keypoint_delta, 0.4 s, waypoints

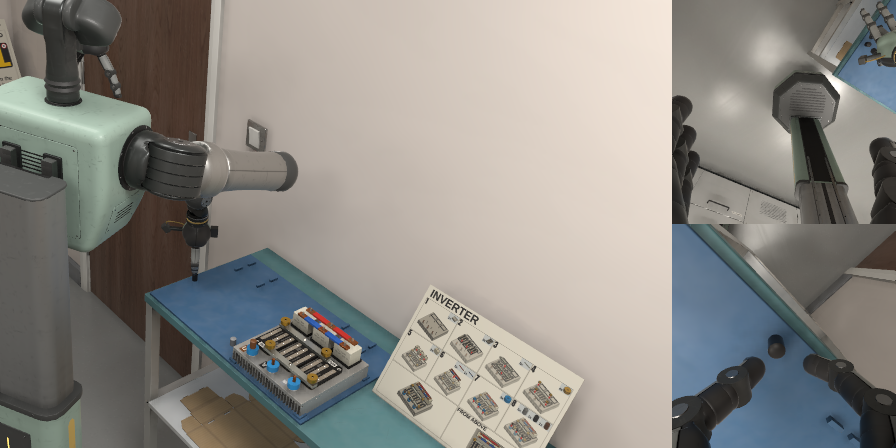R -238 1176 1773, -1 100 10, -11 -10 99, 28, tips 0 -23 145, 23 102 129, 0 22 146, -23 102 129. L -526 692 1796, 0 100 0, 94 0 -33, 126, tips 0 76 145, 23 -74 147, 0 -74 147, -23 -74 147. Base. Camera 1239, 7 49 87, 99 -14 0

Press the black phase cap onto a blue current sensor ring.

R501505499499499504500499495t500500500i500500500m500500500r500500500 L500500500500500500500500500 B500500500
